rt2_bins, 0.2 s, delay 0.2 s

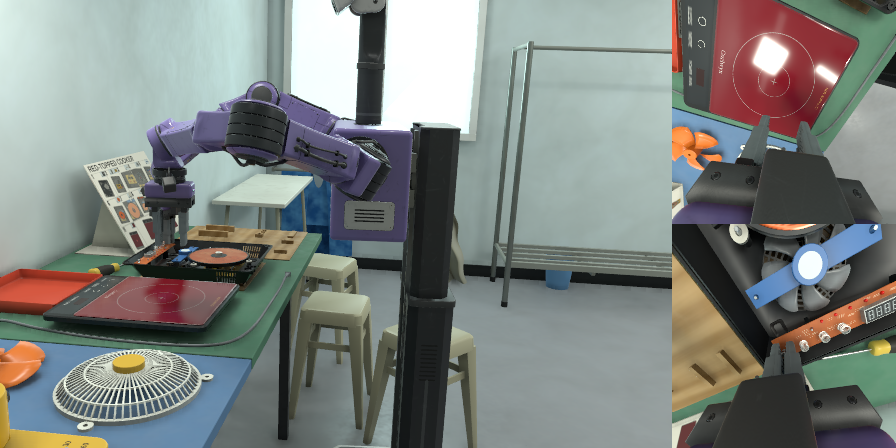R 604 -247 60, 0 0 -100, 38 92 0, 8. L 466 205 179, 0 1 -100, -100 -7 0, 41. Base. Camera 109 1468 510, 1 -98 -22, -100 -1 4

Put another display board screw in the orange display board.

0 129 128 128 129 128 38 255 128 128 128 128 128 128 145 128 128 128
